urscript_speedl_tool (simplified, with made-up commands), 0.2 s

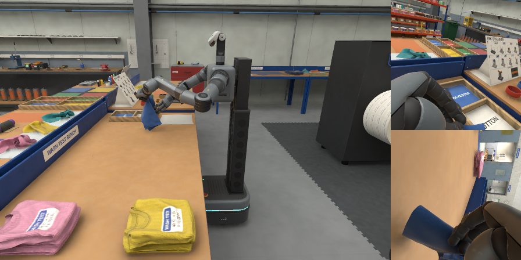R -263 469 1661, -79 61 7, -8 0 -100, 31, tips 17 23 124, 26 71 125, 6 71 125, -15 71 121. L -329 364 1632, 19 64 74, 95 5 -29, 0, tips 17 -45 120, 24 -56 124, 6 -56 124, -13 -51 121. Base. Camera 606, 0 35 94, 100 -1 0

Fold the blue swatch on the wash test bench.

right: speedl(in_tool([-0.002, 0.000, 0.022, 0.00, 0.00, 0.00]), a=5)
right: rq_move(172)
right: set_thumb([0.000, 0.000, 0.000])
right: set_index([0.000, 0.000, 0.000])
right: set_middle([0.000, 0.000, 0.000])
right: set_ring([0.000, 0.000, 0.000])
left: speedl(in_tool([0.000, 0.000, 0.000, 0.00, 0.00, 0.00]), a=5)
left: rq_move(255)
left: set_thumb([0.000, 0.000, 0.000])
left: set_index([0.000, 0.000, 0.000])
left: set_middle([0.000, 0.000, 0.000])
left: set_ring([0.000, 0.000, 0.000])
set_base([0.000, 0.000, 0.00])
